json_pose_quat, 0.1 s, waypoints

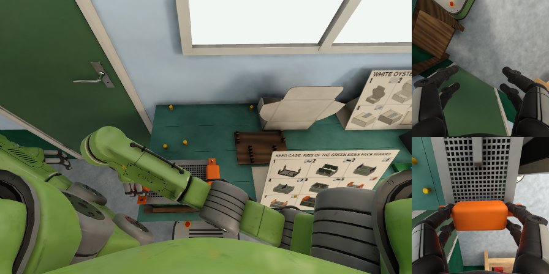R 269 230 964, 0 -1 -100, -100 -2 0, 90, tips 18 -54 147, 18 52 147, -18 52 147, -18 -53 147. L 297 573 958, -1 -1 -100, -58 82 0, 79, tips 19 47 146, 18 -48 146, -18 -48 146, -18 47 146. Base. Head 0 60. Camera 98 3 1557, 50 0 -87, 0 -100 0
{"right": {"position": [0.269, 0.230, 0.964], "rotation": [0.004, 0.713, -0.701, 0.002], "gripper": 0.090, "thumb": [0.018, -0.054, 0.147], "index": [0.018, 0.052, 0.147], "middle": [-0.018, 0.052, 0.147], "ring": [-0.018, -0.053, 0.147]}, "left": {"position": [0.297, 0.573, 0.958], "rotation": [0.004, 0.302, -0.953, 0.002], "gripper": 0.079, "thumb": [0.019, 0.047, 0.146], "index": [0.018, -0.048, 0.146], "middle": [-0.018, -0.048, 0.146], "ring": [-0.018, 0.047, 0.146]}, "base": [0.000, 0.000, 0.000], "head": [-0.001, 1.048]}

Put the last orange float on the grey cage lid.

{"right": {"position": [0.270, 0.230, 0.944], "rotation": [0.000, 0.713, -0.701, -0.001], "gripper": 0.075, "thumb": [0.019, -0.031, 0.146], "index": [0.018, 0.012, 0.142], "middle": [-0.018, 0.013, 0.142], "ring": [-0.018, -0.010, 0.142]}, "left": {"position": [0.297, 0.572, 0.958], "index": [0.018, -0.047, 0.146], "ring": [-0.018, 0.048, 0.146]}, "head": [0.003, 1.048]}
